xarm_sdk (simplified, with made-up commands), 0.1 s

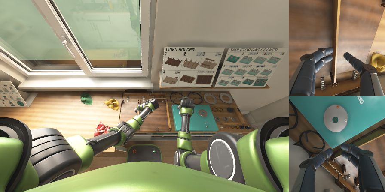R 502 -339 953, 14 0 -99, -85 52 -12, 19, tips 0 -19 145, 12 18 146, -12 18 147. L 472 50 864, 1 27 -96, 4 96 27, 27, tips 0 26 146, 12 -18 147, -12 -18 147. Base. Head 0 58. Camera 102 -1 1774, 53 0 -85, 0 -100 0
right.set_servo_cartesian([502.0, -339.2, 952.7, -173.2, 3.9, -120.9])
right.set_gripper_position(129)
right.move_thumb(0.0, -18.6, 145.3)
right.move_index(11.5, 17.6, 146.5)
right.move_middle(-11.5, 17.8, 146.7)
left.set_servo_cartesian([472.0, 50.2, 864.3, 164.1, -0.2, 177.4])
left.set_gripper_position(182)
left.move_thumb(0.0, 26.0, 145.8)
left.move_index(11.5, -17.9, 146.9)
left.move_middle(-11.5, -18.2, 146.8)
base.move(0.0, 0.0, 0.0)
head.move(-0.1, 58.0)

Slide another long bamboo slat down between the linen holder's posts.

right.set_servo_cartesian([502.1, -339.3, 952.7, -173.2, 3.9, -120.9])
right.move_thumb(0.0, -18.5, 145.3)
right.move_index(11.5, 18.5, 146.4)
right.move_middle(-11.5, 18.0, 146.5)
left.set_servo_cartesian([488.5, 54.7, 876.7, 162.5, 0.1, 167.9])
left.set_gripper_position(183)
left.move_thumb(0.0, 26.7, 146.2)
left.move_index(11.5, -18.5, 146.9)
left.move_middle(-11.5, -18.7, 146.7)
base.move(0.1, 0.0, 0.0)
